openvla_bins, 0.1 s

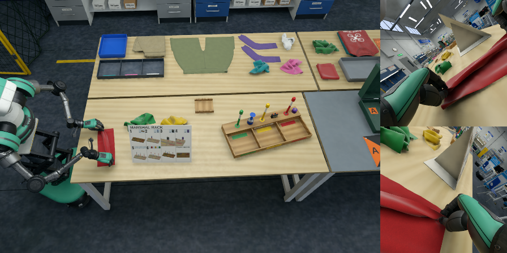R -569 245 1864, 0 53 85, 99 -8 5, 0, tips 14 45 123, 21 52 126, 3 46 125, -12 47 122, -28 49 110. L -672 27 1995, 49 40 77, -86 38 35, 0, tips 14 -45 122, 19 -57 126, 3 -53 124, -12 -49 122, -28 -50 109. Base. Camera 1725, 0 -53 -84

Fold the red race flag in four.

128 128 128 128 128 128 0 128 128 128 128 128 128 128 128 128 128 128 128 128 128 128 126 129 129 125 116 136 0 128 128 128 128 128 128 128 128 128 128 128 128 128 128 128 128 128 128
